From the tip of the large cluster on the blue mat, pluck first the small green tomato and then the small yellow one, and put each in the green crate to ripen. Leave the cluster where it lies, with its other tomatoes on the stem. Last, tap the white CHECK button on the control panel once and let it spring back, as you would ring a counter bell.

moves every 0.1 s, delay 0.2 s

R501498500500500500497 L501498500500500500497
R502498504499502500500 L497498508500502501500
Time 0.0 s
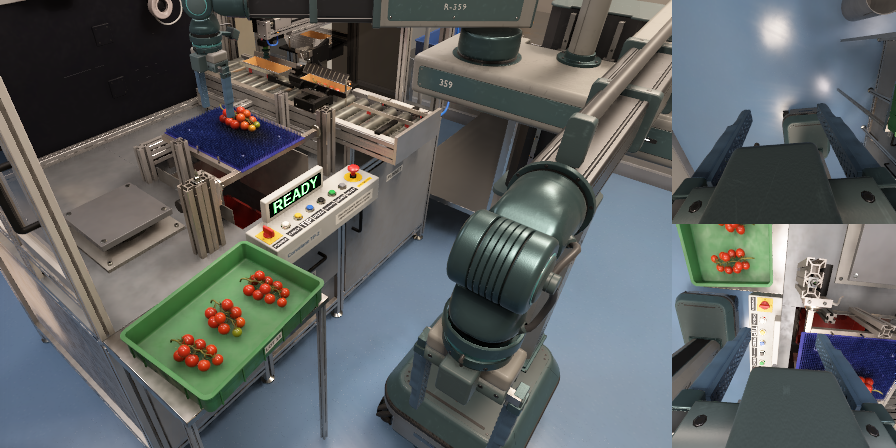C539 R430626512500600500423500564080e455564511 L534626313501600500422500563080e549564332

R502498511496505500500 L490498519500505503500
R502498519494508500500 L482498532500508504500
R501497525492511500500 L476497542501510505497
R500497527491512500497 L472498547501511506500
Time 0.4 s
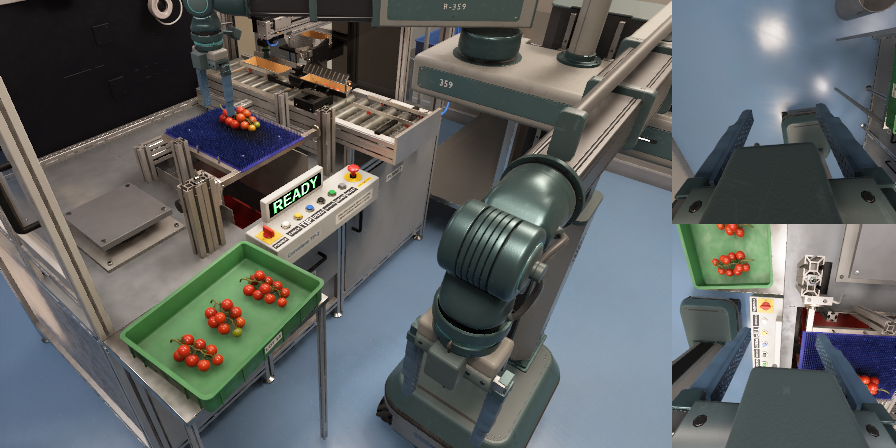C539 R430626515500600496426503567077e455564514 L530627318498600500425498567077e548564336

R499496527491512501500 L473497547501511506497
R499495528491512501497 L473497547501511506500
R498495528491512500500 L474497547501511506497
R497494528491512500497 L474497548501511506500
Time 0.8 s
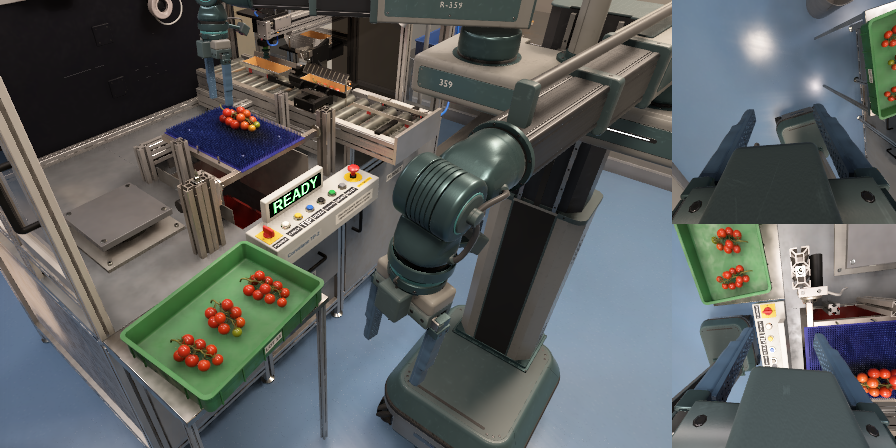C539 R429626526498599483439512578071e455564530 L518626338490599503438492578071e543564352

R496493529491513500500 L475496549501511506497
R496492529491512500497 L475496549501511506500
R495492529491512500500 L476496548500511506497
R494492530492512500497 L476496548501511506500
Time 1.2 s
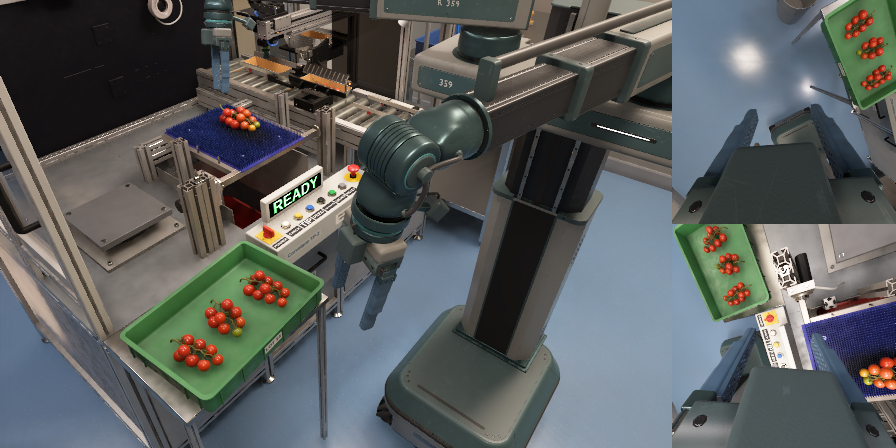C539 R427623539494595470455524586065e455564547 L506625359483598506453487587065e537564368

R494491531491512500500 L476496549501511506497
R493491532491512500497 L477495549501511506500
R492490532491513500500 L477495549501511506497
R491490532491513500497 L478495549501511506500
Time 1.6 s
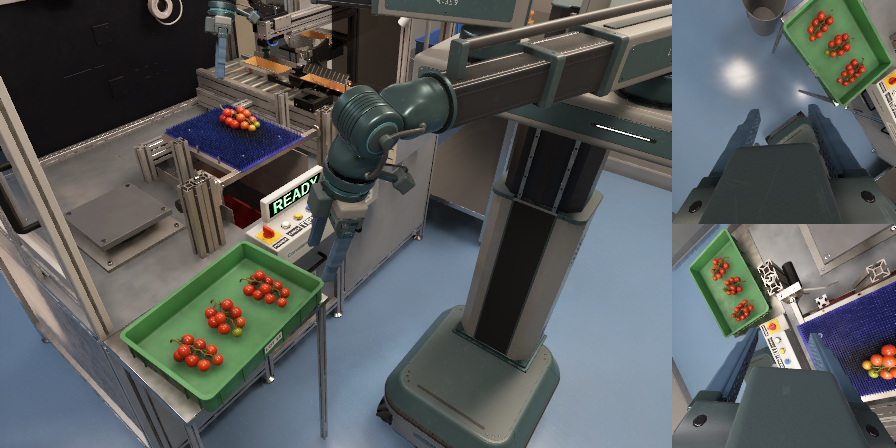C539 R423621552488590459471536589059e454563564 L494624380476597510469483594059e532563385

R491489534491512501500 L478495549501511506497
R490488535491512501497 L478494550501511506500
R490488535491512500500 L479494550501510506497
R489488536491512500497 L480494550501510506500
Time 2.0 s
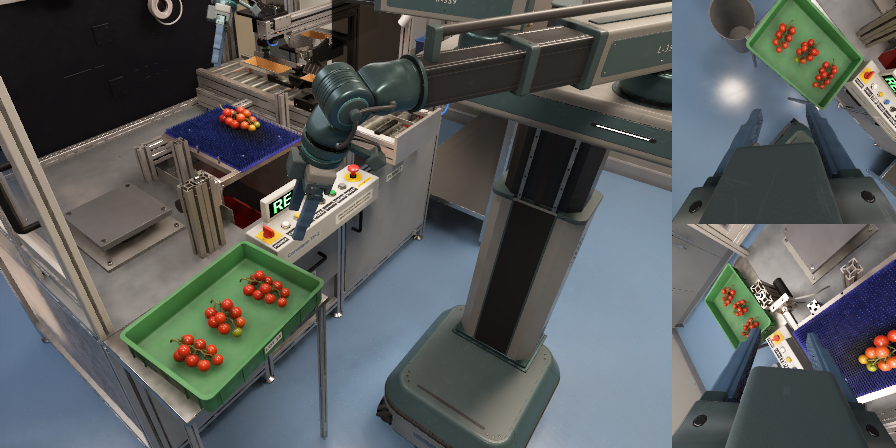C539 R419617567479584451487548587053e454563582 L483623401470594515486480597053e526563400

R488488538491512500500 L480494550501511506497
R488487538491512501497 L480494550501511506500
R488487539491513501500 L480494550501511506497
R488487540491513500497 L481494550501511506500
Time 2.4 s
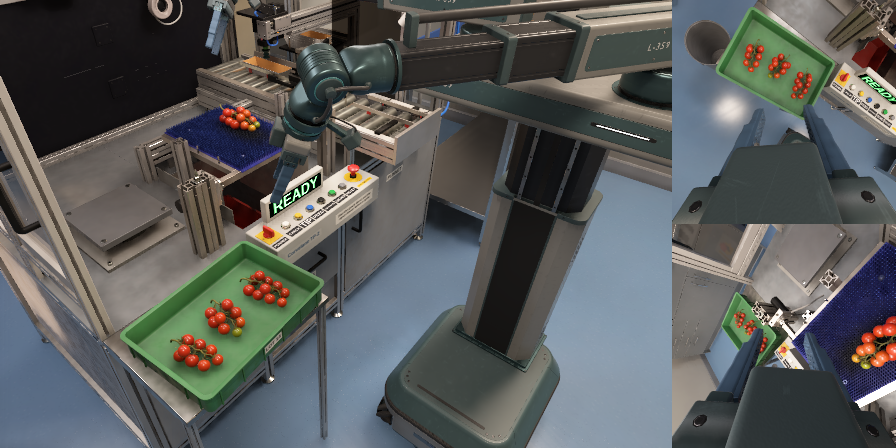C539 R413612583470577444503559580047e452563600 L474621423465591521504479598047e520563415

R488487540491512500500 L482493551501511506497
R488487540492511501497 L482493551501510505500
R488486541492511501500 L483493551501510505497
R488487540492511500497 L483492551501511506500
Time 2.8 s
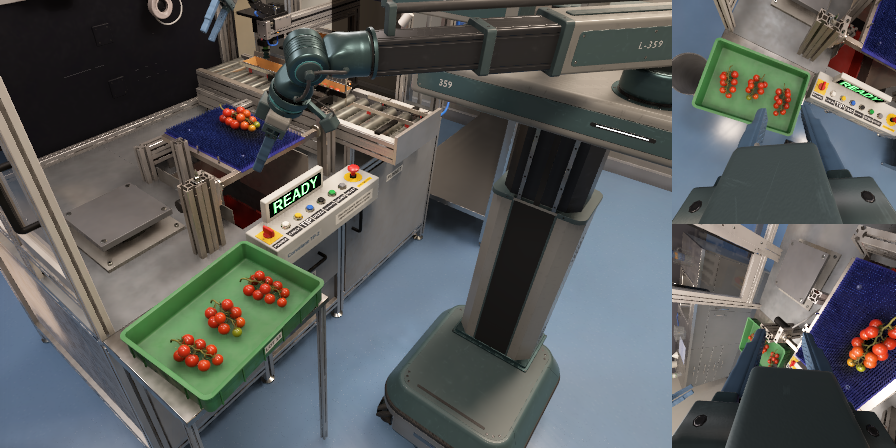C539 R407608601460570441517569570041e452564618 L464619445461588528522479595041e514564430

R489487541492511500500 L483493552501511506497
R490488536493510500497 L484493552501511506500
R493490530494508501500 L485492552501511506497
R496492518497505501500 L485492551501511506500
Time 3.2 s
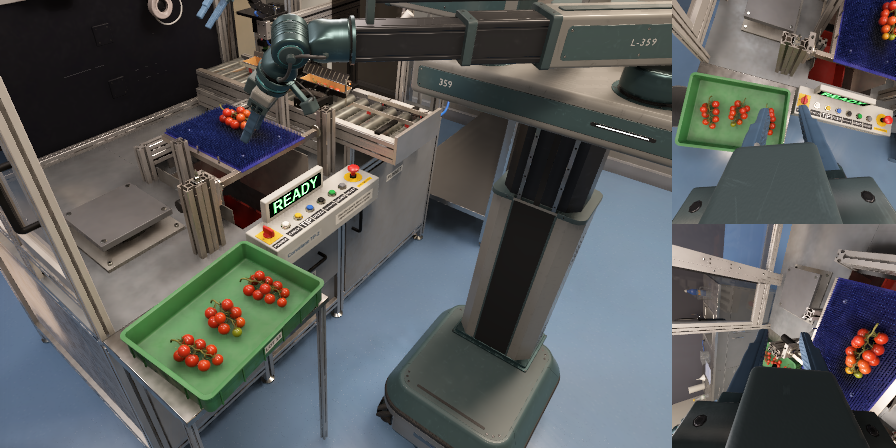C539 R402604616451563440527576559038e451563635 L457617465460585534536481591035e508563446

R499495507 L485492551501511505500
R500496500500501500500 L486492552501511505500
R501497499 L487492552501511506500
R501497499500500500503 L487492552501511506500
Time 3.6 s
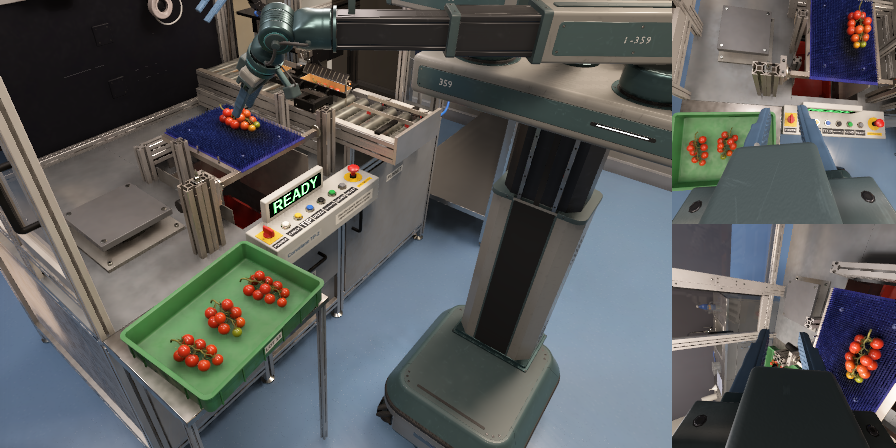C539 R399602625446560441531579553035e451564643 L449614491459581542554484583032e500564461

L487492552501511506503
L488492552501511506500
L489492552501511506500
R502497499500500500503 L489492553501511506500
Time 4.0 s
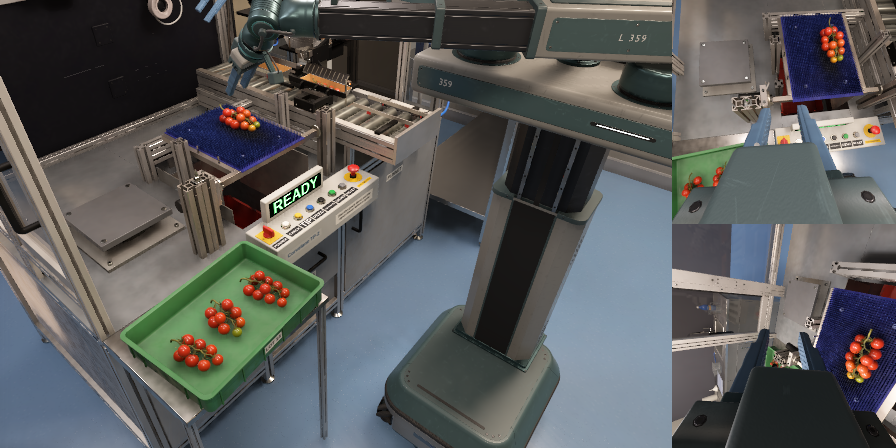C539 R399602625446560441531579552035e451563643 L442612513460577550568489572032e493563477

R502497499500500500497 L489492553502511506497
R501497500 L490492552501511506500
L490492553501511506500
R501497500500500500507 L492493544501510505500
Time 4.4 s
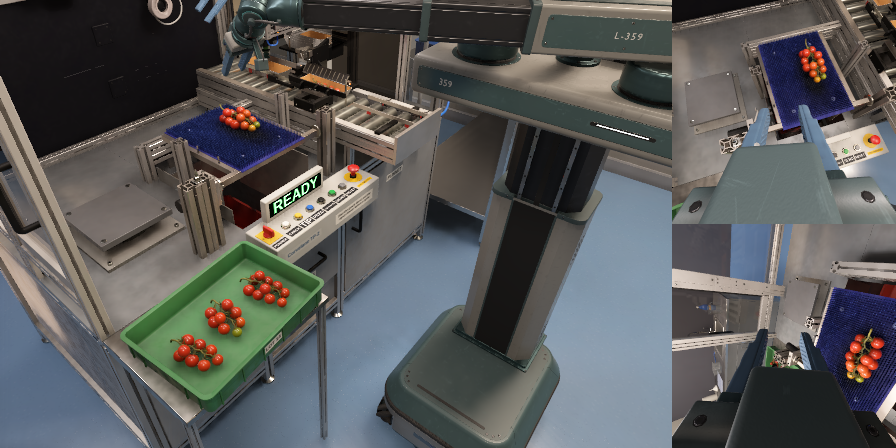C539 R399602625446560441531579552039e451563643 L437610537463573557580494560035e486563493

L495494531501507503500
L497495522501505503500
L498496514501503502500
R501497499 L500497506
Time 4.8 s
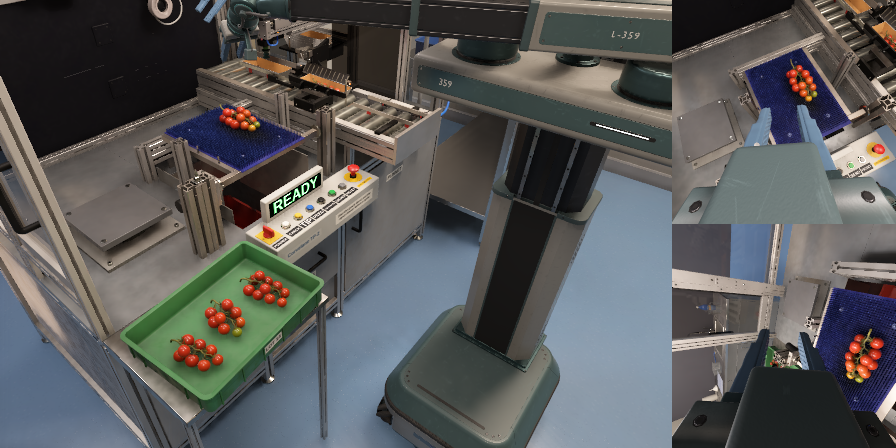C539 R399602625446560441531579552036e451563643 L433608554466570562587499549032e479563507

L501497501500500500503
R501497499500500500503
hold
R501497499500500501497
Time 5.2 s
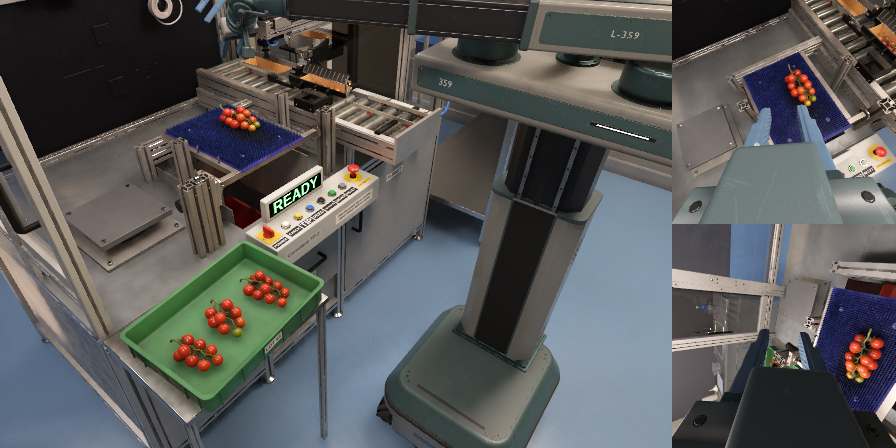C539 R399602625446560441531579552036e451563643 L432608557466570563588500547032e478563510

L501498499500500500503
L501498499500500500497
R501497499500500500500
R501497499500500500497
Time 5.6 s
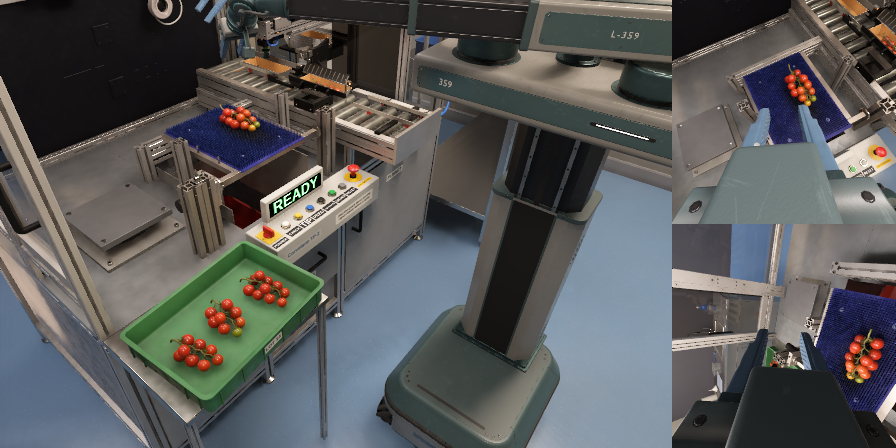C539 R399602625446560441531579552039e451564643 L432608557466570563588500547035e478564510

hold
hold
hold
hold
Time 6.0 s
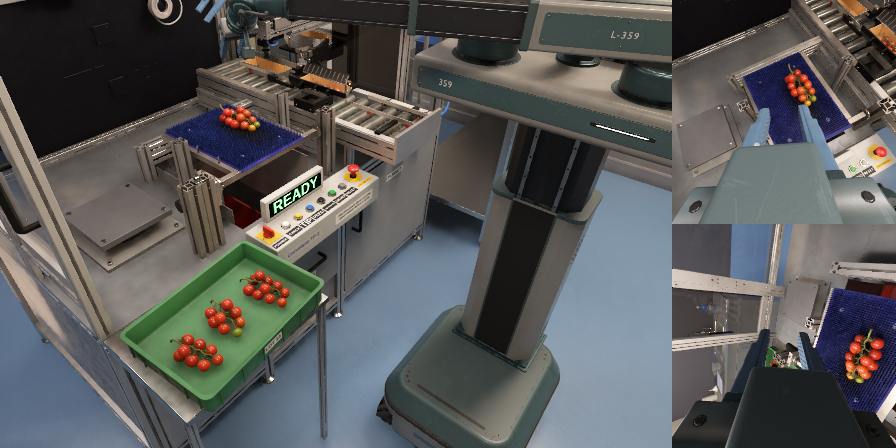C539 R399602625446560441531579552034e451564643 L432608557466570563588500547032e478564510

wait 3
R501498500 L501498499500500500503
R501501500e498504502 L501501499e498504501
R501505499e498508502 L501506499e498508501
R501510499e498513502 L501511500500500500497e498513501
R501514499e498517502 L501515500e498517501
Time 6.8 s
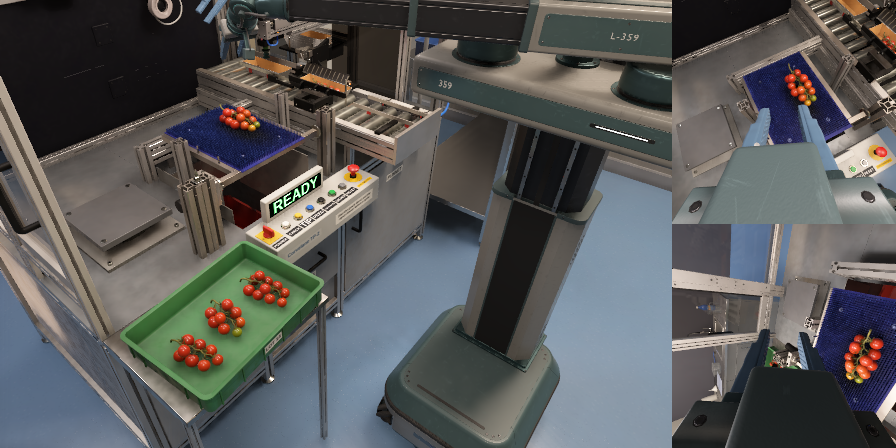C539 R399603625446560441531579552034e451564643 L432608557466570563588500547034e478564510

R501518500e498520502 L501518500e498520502
R501521500e497521501 L501522499e498521502
R501524499e497522500 L501525499e497522504
R501525499e496522499 L501526499e497522504
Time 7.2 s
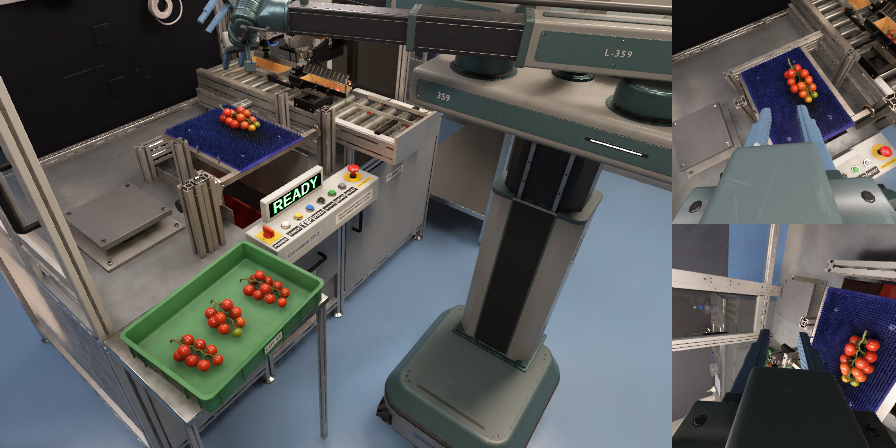C539 R399611625446560441531579552034e451571643 L432617557466570563588500547031e478571510

R501523499e497522500 L501524499e497522503
R501522499e498522501 L501523499e498522502
R501522499e498522501 L501523500502500501503e498522502
R501522500e498522501 L501523499e498522502
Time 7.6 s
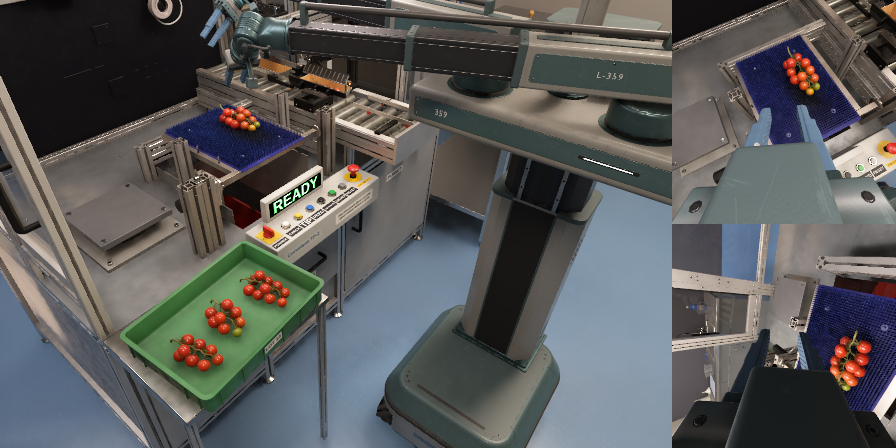C539 R399621625446561442532578553034e451581642 L432626557467571562588500547031e477581510

R501522500e498522502 L501523499e498522501
R501522499e498522501 L501523499e498522501
R501522499e498522501 L501523500502500501503e498522502
R501522499e498522501 L501523500502500501503e498522502
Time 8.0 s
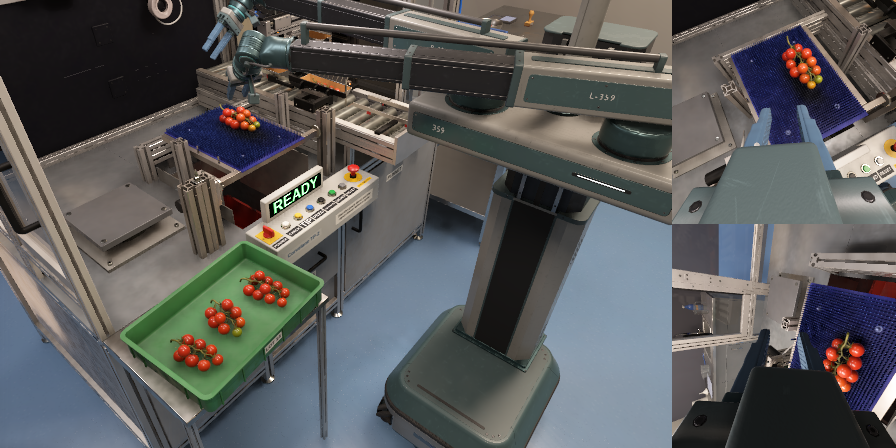C539 R399632625446561442532578553034e451591642 L432638557467571562588500547031e477591510

R501522500e498522502 L501523499502500501503e498522502
R501522500e498522502 L501523499502500501497e498522501
R501522500e498522501 L501523499e498522501
R501521499e498522501 L501523499e498522501
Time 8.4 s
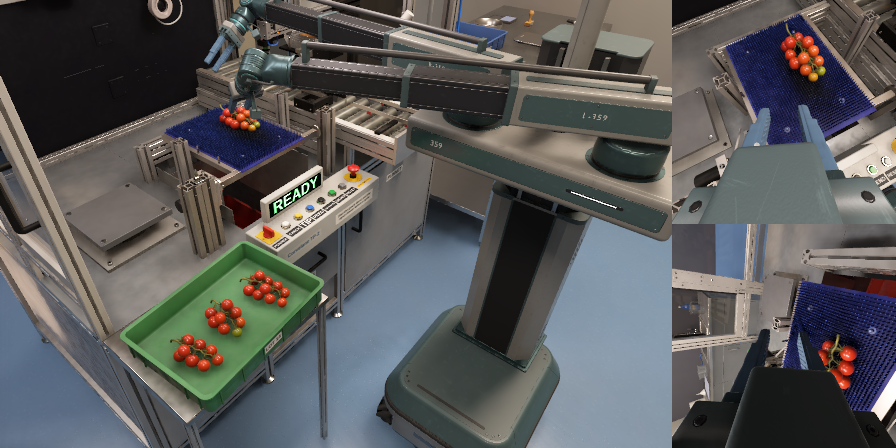C539 R399642625446561442532578553034e451601642 L432648557467571562588500547034e477601510

R501522499e498522501 L501524499e498522502
R501522499e498522501 L501522500e498522502
R501522499e498522501 L501522500e498522502
R501522500e498522501 L501523499e498522502
